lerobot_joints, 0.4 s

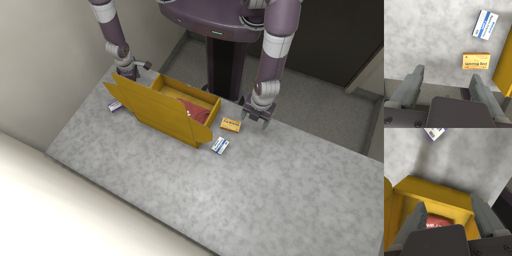R joints 2 47 5 119 3 8 56, 398 -202 157, 0 1 -100, -88 -48 0, 71. L joints 25 36 16 116 10 10 -38, 374 324 188, 5 -1 -100, -6 -100 1, 74. Torso joints 884. Base. Camera 808 362 1047, -33 -25 -91, -45 89 -8
{"right_j1.pos": 2.5, "right_j2.pos": 47.4, "right_j3.pos": 5.1, "right_j4.pos": 119.4, "right_j5.pos": 2.7, "right_j6.pos": 8.3, "right_j7.pos": 56.0, "right_grip.pos": 76, "left_j1.pos": 24.5, "left_j2.pos": 35.5, "left_j3.pos": 15.5, "left_j4.pos": 116.4, "left_j5.pos": 9.8, "left_j6.pos": 10.1, "left_j7.pos": -37.7, "left_grip.pos": 79, "t1.pos": 883.8, "forward.pos": 0.0, "left.pos": 0.0, "turn_left.pos": 0.0}

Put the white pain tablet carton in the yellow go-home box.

{"right_j1.pos": 13.5, "right_j2.pos": 53.2, "right_j3.pos": 3.7, "right_j4.pos": 110.6, "right_j5.pos": 1.1, "right_j6.pos": 12.7, "right_j7.pos": 34.4, "right_grip.pos": 83, "left_j1.pos": 16.9, "left_j2.pos": 35.4, "left_j3.pos": 27.1, "left_j4.pos": 107.1, "left_j5.pos": 29.8, "left_j6.pos": 5.7, "left_j7.pos": -52.1, "left_grip.pos": 76, "t1.pos": 883.7, "forward.pos": 0.0, "left.pos": -0.1, "turn_left.pos": 0.0}
